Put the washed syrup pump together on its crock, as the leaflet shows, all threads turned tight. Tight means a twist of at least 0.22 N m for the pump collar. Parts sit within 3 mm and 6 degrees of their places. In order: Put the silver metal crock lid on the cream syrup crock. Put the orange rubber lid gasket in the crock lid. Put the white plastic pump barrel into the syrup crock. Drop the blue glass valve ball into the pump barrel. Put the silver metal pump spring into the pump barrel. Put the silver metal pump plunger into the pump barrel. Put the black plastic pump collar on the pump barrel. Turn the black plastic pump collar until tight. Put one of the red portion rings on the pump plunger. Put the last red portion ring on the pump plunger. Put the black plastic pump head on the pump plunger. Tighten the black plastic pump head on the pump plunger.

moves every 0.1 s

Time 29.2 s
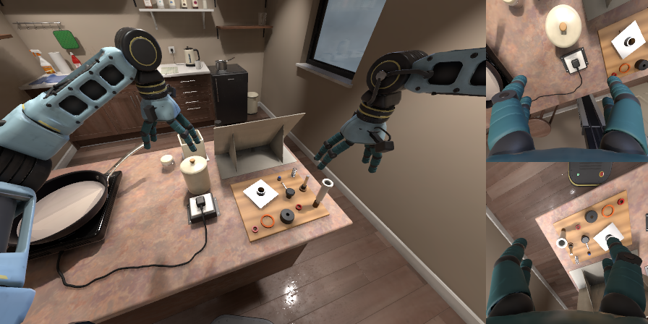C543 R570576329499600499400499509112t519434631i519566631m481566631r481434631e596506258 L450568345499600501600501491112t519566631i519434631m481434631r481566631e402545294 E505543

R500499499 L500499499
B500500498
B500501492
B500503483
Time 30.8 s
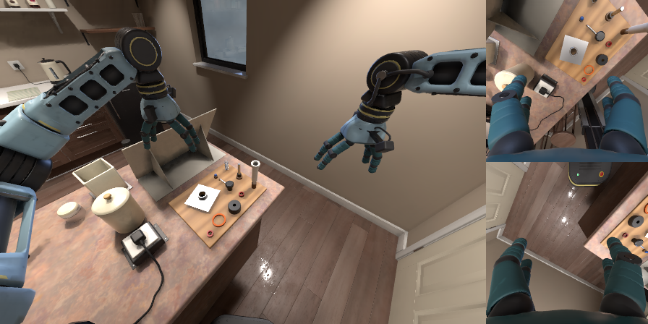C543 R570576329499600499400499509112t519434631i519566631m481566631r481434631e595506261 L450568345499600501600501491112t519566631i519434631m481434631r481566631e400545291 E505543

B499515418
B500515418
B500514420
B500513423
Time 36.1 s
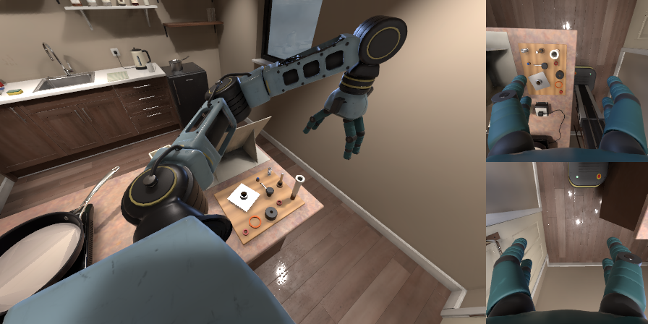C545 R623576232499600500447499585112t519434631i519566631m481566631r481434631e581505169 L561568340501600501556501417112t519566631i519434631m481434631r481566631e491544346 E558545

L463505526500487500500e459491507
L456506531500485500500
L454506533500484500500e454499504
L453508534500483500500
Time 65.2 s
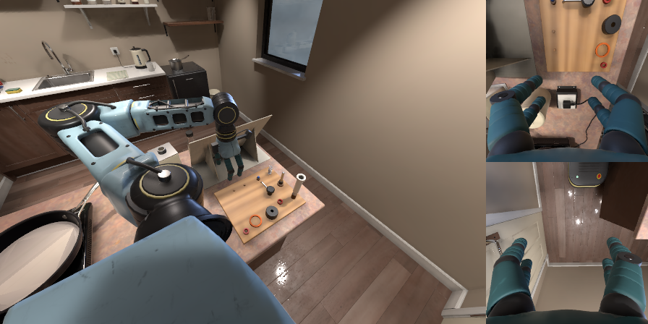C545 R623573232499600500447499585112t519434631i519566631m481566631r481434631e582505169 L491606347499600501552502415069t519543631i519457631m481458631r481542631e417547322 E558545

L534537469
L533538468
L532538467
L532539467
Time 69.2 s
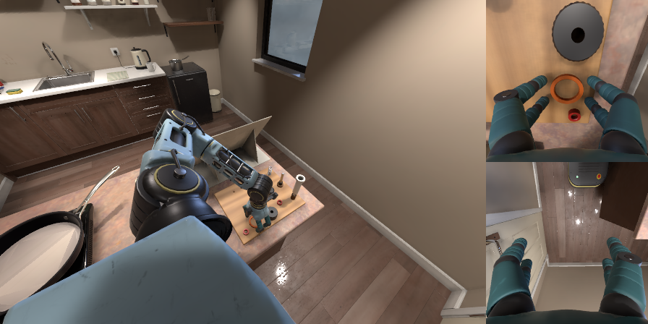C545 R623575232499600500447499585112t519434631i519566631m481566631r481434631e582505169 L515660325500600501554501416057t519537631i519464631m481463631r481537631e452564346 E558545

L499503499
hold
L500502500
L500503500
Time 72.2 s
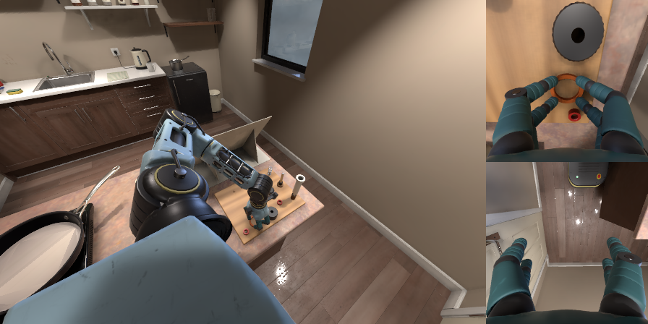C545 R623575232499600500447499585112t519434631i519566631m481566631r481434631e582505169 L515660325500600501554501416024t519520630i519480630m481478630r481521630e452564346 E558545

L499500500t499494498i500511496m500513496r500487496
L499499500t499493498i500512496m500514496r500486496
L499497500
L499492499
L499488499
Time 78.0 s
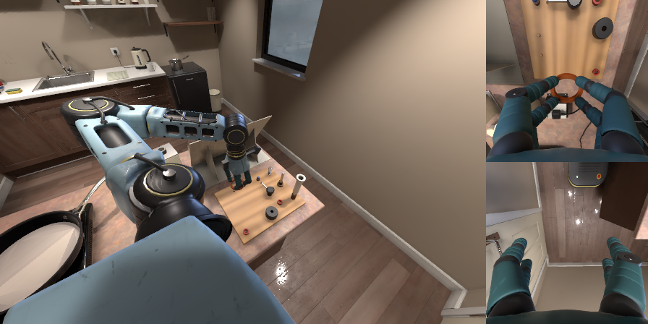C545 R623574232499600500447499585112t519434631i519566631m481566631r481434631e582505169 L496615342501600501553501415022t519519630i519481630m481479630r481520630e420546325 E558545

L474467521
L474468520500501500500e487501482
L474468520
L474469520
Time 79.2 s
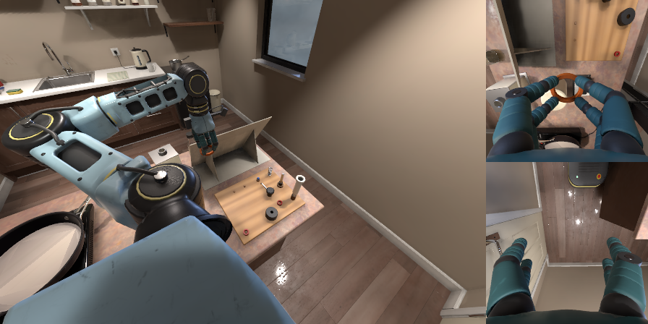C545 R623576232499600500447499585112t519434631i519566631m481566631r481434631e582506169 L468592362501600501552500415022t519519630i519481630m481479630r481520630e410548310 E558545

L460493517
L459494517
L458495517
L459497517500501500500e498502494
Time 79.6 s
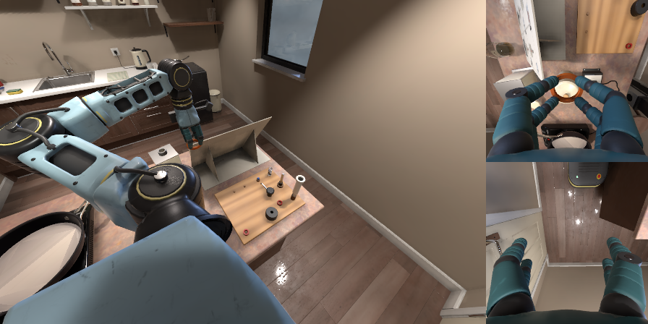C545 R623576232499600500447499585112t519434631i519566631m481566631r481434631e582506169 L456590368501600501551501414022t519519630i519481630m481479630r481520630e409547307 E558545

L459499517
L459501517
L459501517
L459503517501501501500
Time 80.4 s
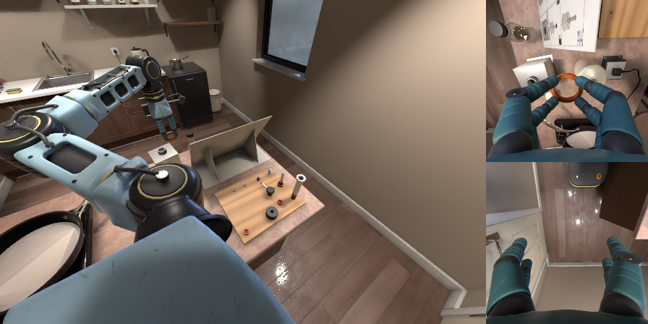C545 R623574232499600500447499585112t519434631i519566631m481566631r481434631e582505169 L430590380502600501550500413022t519519630i519481630m481479630r481520630e409546307 E558545

L462510519
L464513519501501501500
L466516519
L469520519
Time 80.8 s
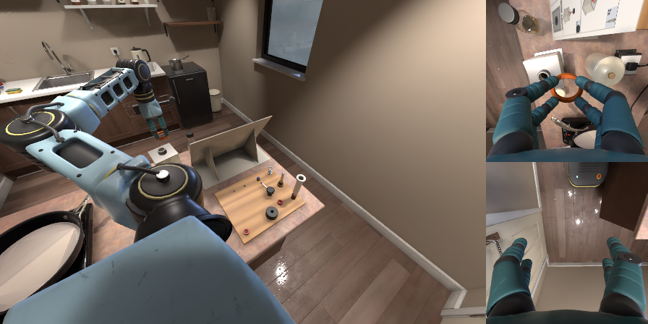C545 R623574232499600500447499585112t519434631i519566631m481566631r481434631e582505169 L419594387502600501549500413022t519519630i519481630m481479630r481520630e411546311 E558545

L472524519501501501500
L476529518
L478532517501501501500
L481535516
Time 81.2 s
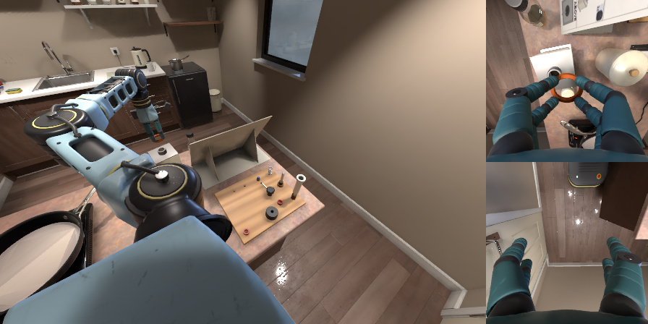C545 R623574232499600500447499585112t519434631i519566631m481566631r481434631e582505169 L410603393502600501549500413022t519519630i519481630m481479630r481520630e414549317 E558545

L483536515501501501500
L488534512
L492530508
L496524504
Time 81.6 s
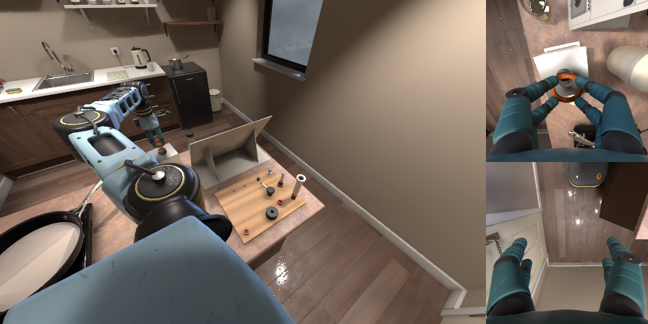C545 R623574232499600500447499585112t519434631i519566631m481566631r481434631e582505169 L406614398501600501548500412022t519519630i519481630m481479630r481520630e418552322 E558545

L497518501
hold
L499505498
hold
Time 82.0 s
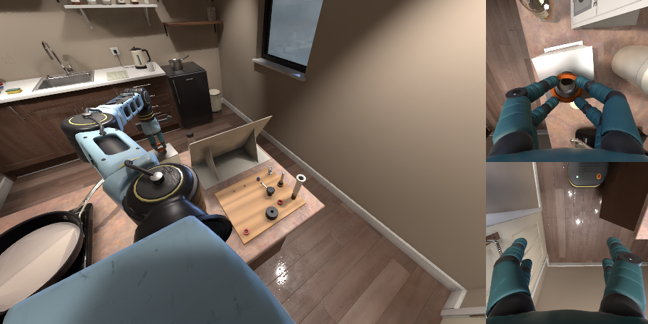C545 R623574232499600500447499585112t519434631i519566631m481566631r481434631e582505169 L405619398501600501548501412022t519519630i519481630m481479630r481520630e418554323 E558545

L500500498
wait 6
L500500498
L499502497
L499503497
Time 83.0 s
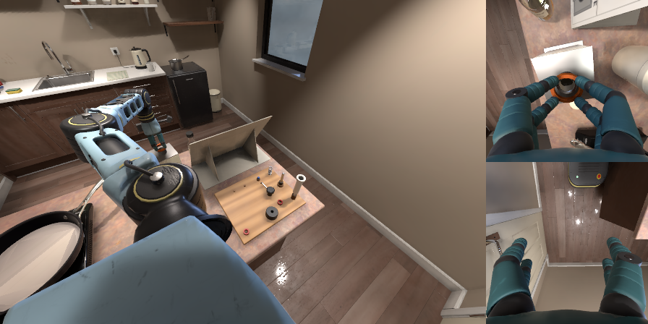C545 R623574232499600500447499585112t519434631i519566631m481566631r481434631e582505169 L405620398501600501548501412022t519519630i519481630m481479630r481520630e418554323 E558545

L499504497
L499504498
L500504498
L500503498
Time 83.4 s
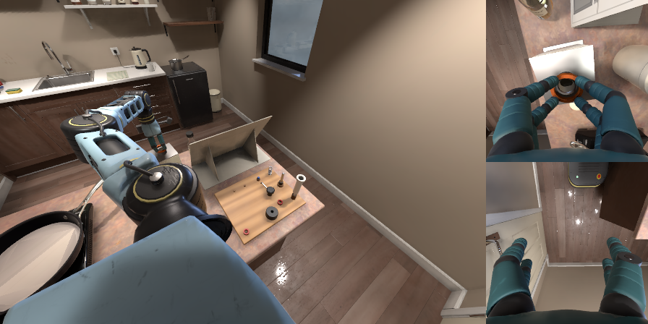C545 R623574232499600500447499585112t519434631i519566631m481566631r481434631e582505169 L405621398501600501548501412022t519519630i519481630m481479630r481520630e418554323 E558545

L500503498
L500503499
L500504499
L500504499
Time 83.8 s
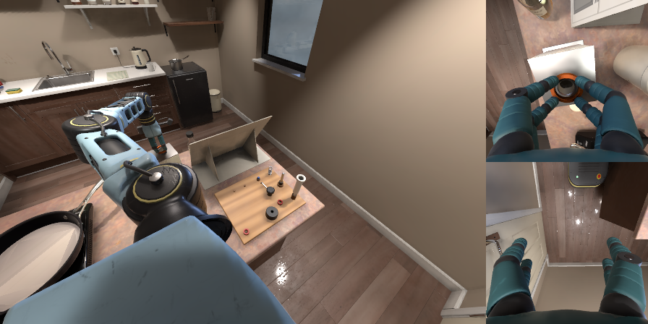C545 R623574232499600500447499585112t519434631i519566631m481566631r481434631e582505169 L405623398501600502548501412022t519519630i519481630m481479630r481520630e418555323 E558545

L500504498
L499504498
L499503498
L499503498
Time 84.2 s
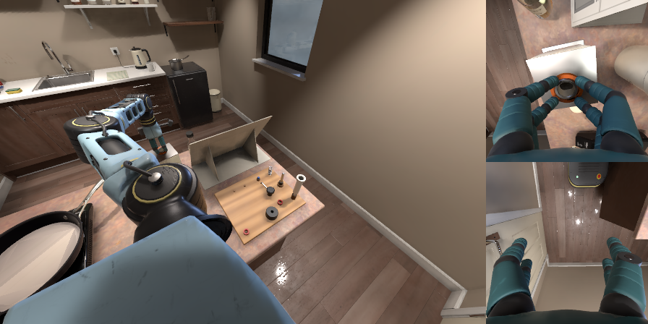C545 R623574232499600500447499585112t519434631i519566631m481566631r481434631e582505169 L405624398501600501548501412022t519519630i519481630m481479630r481520630e418555323 E558545

L500503498
L500504498
L500504498
L500504498
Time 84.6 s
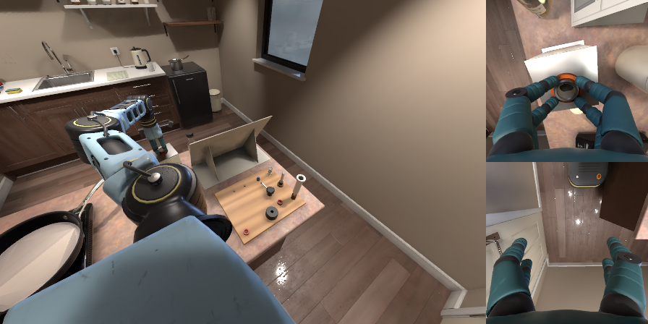C545 R623574232499600500447499585112t519434631i519566631m481566631r481434631e582505169 L405626398501600502548501412022t519519630i519481630m481479630r481520630e419556323 E558545

L500504498
L500503498
hold
hold
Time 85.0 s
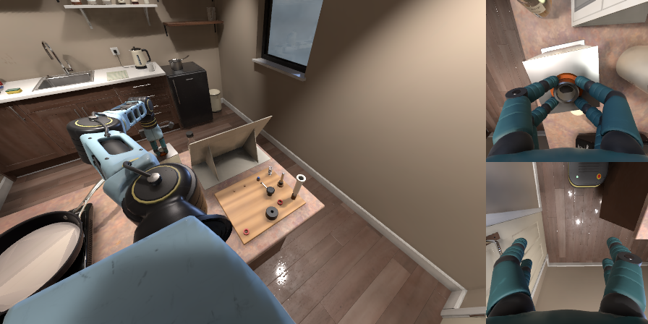C545 R623574232499600500447499585112t519434631i519566631m481566631r481434631e582505169 L405627398501600502548501412022t519519630i519481630m481479630r481520630e419556324 E558545

hold
L500501498
hold
L499502498
hold
L500502498
hold
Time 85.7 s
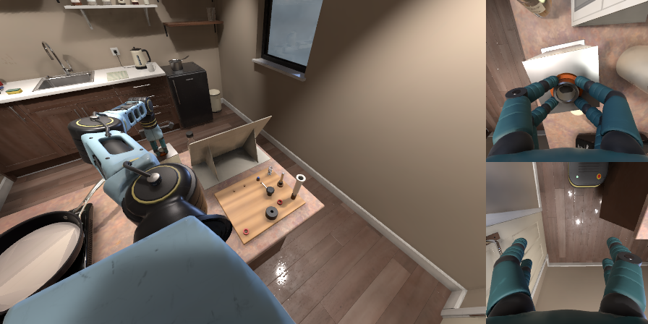C545 R623575232499600500447499585112t519434631i519566631m481566631r481434631e582505169 L405627398500600502548501412022t519519630i519480630m481479630r481520630e419556324 E558545

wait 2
Lt500496499i500510497m500512496r500490497
L499500498t500501500i500503499m500505498r500497499
Lt500511501i500491501m500493500r500509501
Lt500514501i500487501m500489501r500513501
Lt500515501i500485501m500487501r500515501
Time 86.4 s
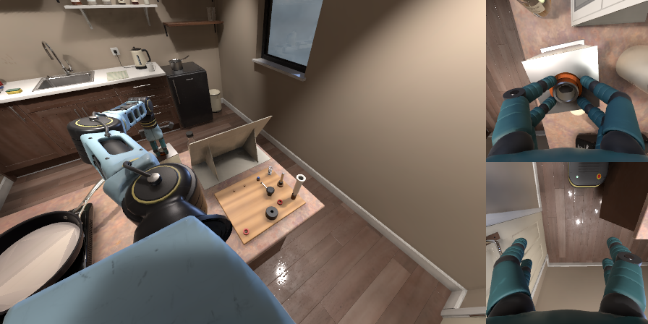C545 R623574232499600500447499585112t519434631i519566631m481566631r481434631e582505169 L405627398501600501548501412038t519529631i519474630m481473631r481527631e419556324 E558545

Lt500507501i500485501m500489501r500510501
L500499499t500502500i500493500m500496500r500504500
L501498499t500501500m500498500r500502500
L501494499i500501500
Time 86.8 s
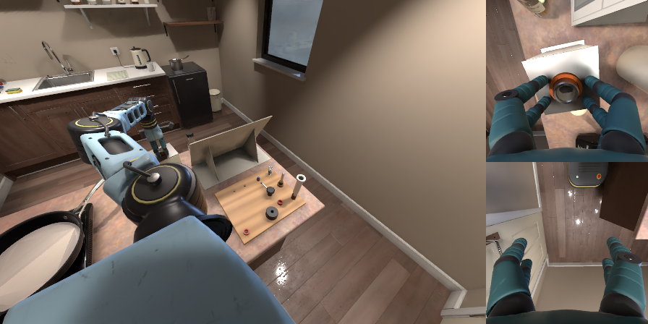C545 R623574232499600500447499585112t519434631i519566631m481566631r481434631e582505169 L405627398501600501548501412053t519534631i519465631m481466631r481534631e419556324 E558545

L500490499t500504500i500498500m500497500r500504500
L499482498
L499476497t500506500i500495500m500494500r500506500
L499472497t500507500i500493500m500492500r500507500
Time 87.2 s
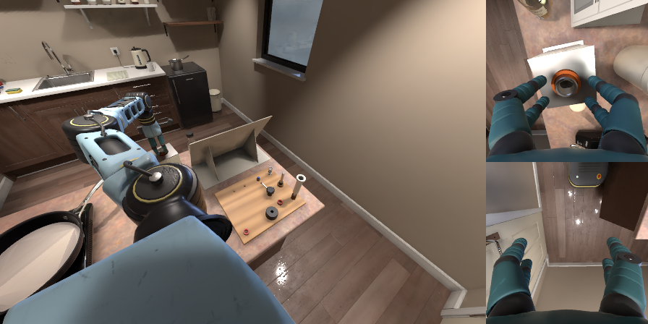C545 R623574232499600500447499585112t519434631i519566631m481566631r481434631e582505169 L405621398501600502548501412060t519539631i519462631m481463631r481538631e418555323 E558545

L500472497t500505500m500494500
L500476498t500509500i500490500m500490500r500510500
L500481498
hold
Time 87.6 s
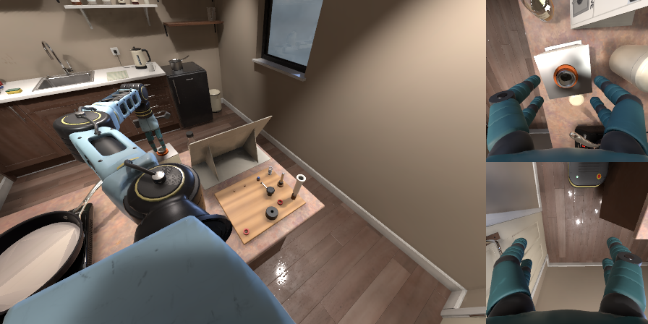C545 R623574232499600500447499585112t519434631i519566631m481566631r481434631e582505169 L405614398501600502548501412078t519548631i519453631m481453631r481547631e417552322 E558545

hold
hold
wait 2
Lt500503501i500497501m500497501r500503501
Lt500508501i500491501m500491501r500509501
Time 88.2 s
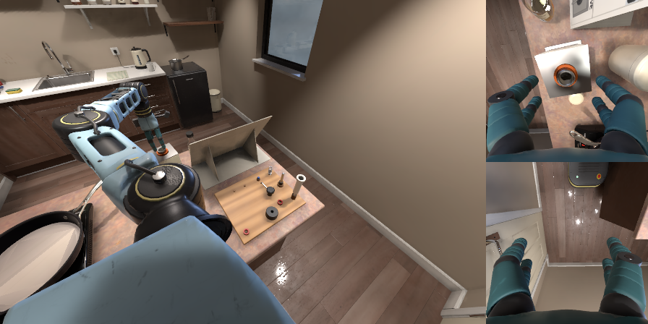C545 R623574232499600500447499585112t519434631i519566631m481566631r481434631e582505169 L405614398501600501548501412084t519550631i519450631m481450632r481550631e417552322 E558545

Lt500513501i500486501m500486501r500514501
Lt500514499i500486499m500486499r500514499
Li500490499m500490499r500510499
hold
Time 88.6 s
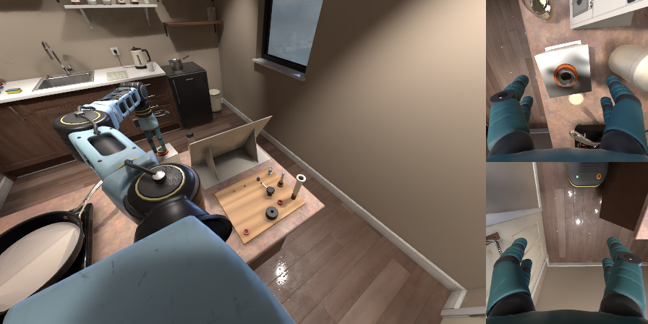C545 R623574232499600500447499585112t519434631i519566631m481566631r481434631e582505169 L405614398501600501548501412112t519565631i519436631m481436631r481565631e417552322 E558545

hold
hold
L503493495t500499500i500501500m500501500r500499500
L508486491t500496500i500504500m500504500r500495500
L517476485t500496501i500507502m500506502r500494502
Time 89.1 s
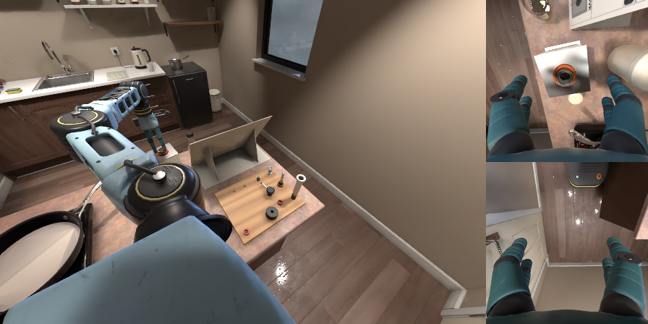C545 R623574232499600500447499585112t519434631i519566631m481566631r481434631e582505169 L406612397501600502548501412112t519564631i519435631m481435631r481565631e416551320 E558545

L525467481t500495500i500505500m500504500r500496500e487493480
L530462477t500496500i500504500m500504500r500496500
L533461476499499499500t500496500i500503499
L536466474t500496500i500504500m500503499r500497499
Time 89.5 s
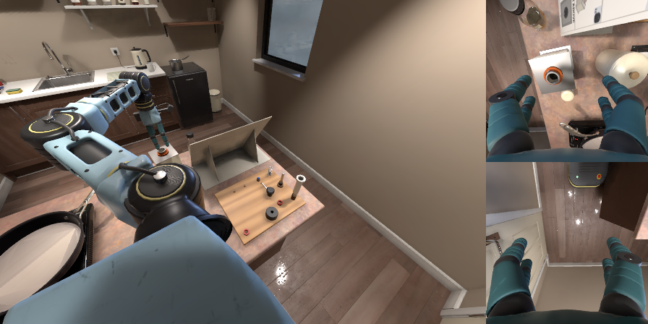C545 R623575232499600500447499585112t519434631i519566631m481566631r481434631e582506169 L414602391500600502548502412101t519559631i519441631m481441632r481559632e412549313 E558545

L540471473t500495500i500504500m500503499r500497499
L543477472i500505500m500504500r500496500
L546482471t500496500i500505500m500505500r500495500
L548485471499499499500t500496500i500504500m500505500r500495500
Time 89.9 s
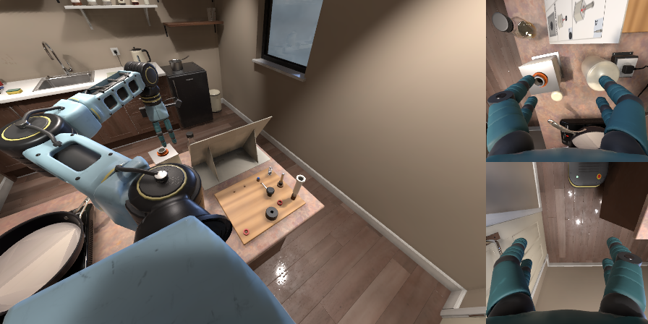C545 R623575232499600500447499585112t519434631i519566631m481566631r481434631e582506169 L427594383500600502549501413091t519553631i519446631m481445631r481555631e409547308 E558545

L550488471t500495500i500505500r500495500
L551490473499499499500m500504500r500495500
L551492475t500498500
L553495477t500494501i500509501m500510501r500490501e502502506
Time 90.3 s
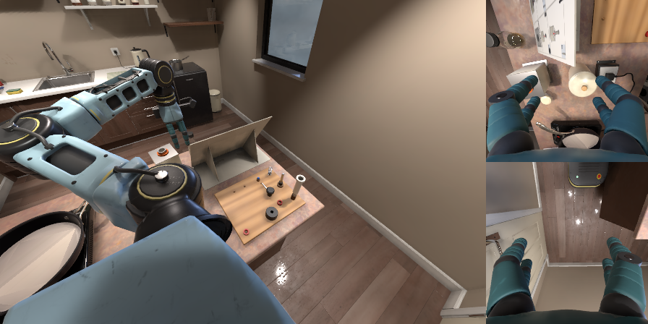C545 R623575233499600500447499585112t519434631i519566631m481566631r481434631e582506169 L443591375500600502550501413082t519549631i519450631m481449631r481550631e409546306 E558545

L554499478499499499500t500499500i500502500m500502500r500498500
L555502480t500495500i500507500m500507500r500493500
L556504482t500499499i500500499m500501499r500500499
L555505484t500497500i500505500m500505500r500495500
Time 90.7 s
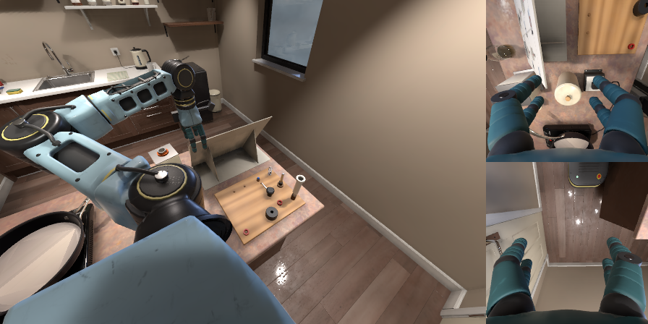C545 R623575232499600500447499585112t519434631i519566631m481566631r481434631e582506169 L460591368500600501550501414072t519545631i519456631m481455631r481544631e410547310 E558545

L555505484t500501500i500500499m500500499r500500499
L554504484500499499500t499500500i500499500r500501500e516504528
L555504484t500499500i500501500m500501500r500499500
L555504484i500499500m500501500r500501500
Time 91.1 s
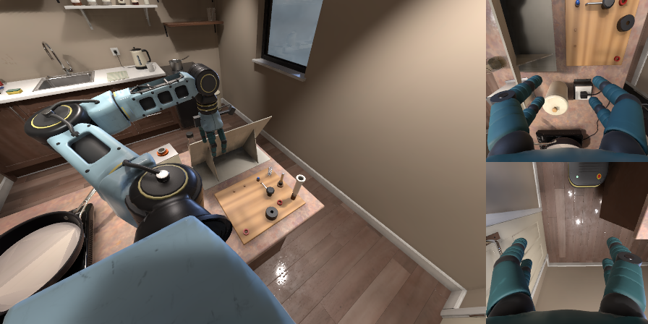C545 R623575232499600500447499585112t519434631i519566631m481566631r481434631e582506169 L476593364500600501551501414072t518545631i519456631m481456631r481544631e415547318 E558545

L555504484t500499500i500501500m500502500r500499500
L555506486t500496500i500507500m500507500r500493500
L555506488t500499500i500501500m500502500r500499500
L555507490m500499500
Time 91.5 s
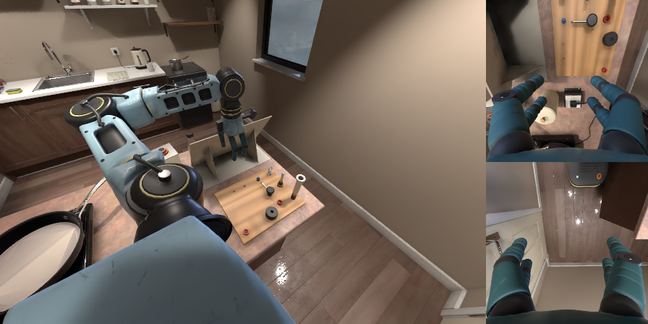C545 R623575232499600500447499585112t519434631i519566631m481566631r481434631e582505169 L495594360501600501551501414065t519541631i519460631m481460631r481540631e424548329 E558545

L554507491500499499500i500498500m500498500r500502500
L555508493
L556508493t500499500
L556508494
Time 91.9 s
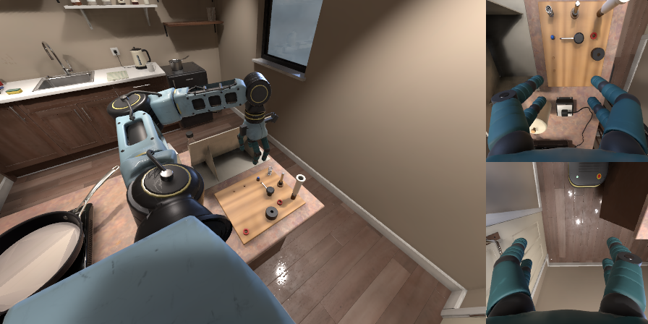C545 R623575232499600500447499585112t519434631i519566631m481566631r481434631e582505169 L513597357501600501552500415068t519542631i519458631m481459631r481542631e437551340 E558545

L556508493i500501500m500502500r500499500
L557508494m500501500e553510521
L557508493501499499500t500499500i500502500m500502500r500498500
L557508493i500501500m500500501r500499500
